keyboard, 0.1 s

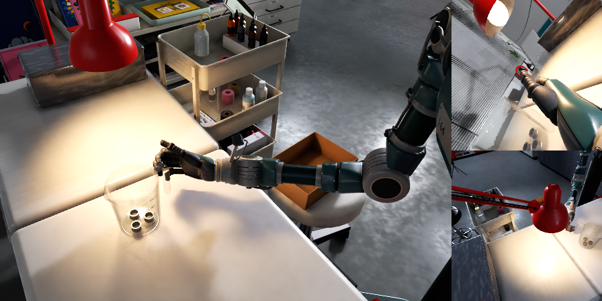R -149 661 669, -80 0 -60, -60 0 80, 0, tips 65 95 79, 23 80 105, 4 84 111, -13 78 106, -32 69 91. Camera 1387, 1 65 76, 100 -1 0

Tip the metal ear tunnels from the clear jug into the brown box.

> a6 s6
